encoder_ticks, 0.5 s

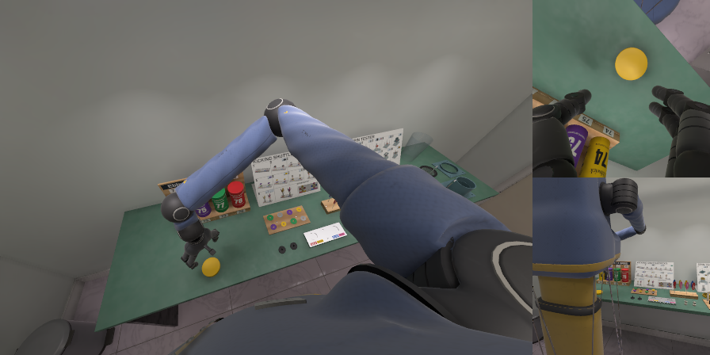R joints 81 3 -114 115 -69 -26 75, 484 152 137, 12 8 -99, -58 82 0, 100, tips 0 -62 177, 15 61 178, -15 61 178. Torso joints 906. Base. Camera 133 -26 939, 63 -20 -75, -30 -95 0
2974,2087,749,3359,1262,1749,2898,100,0,-62,177,15,61,178,-15,61,178,906,0,0,2048

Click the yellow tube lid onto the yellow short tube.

2915,2071,702,3333,1299,1690,2883,101,0,-63,177,15,61,178,-15,61,178,902,0,0,2048
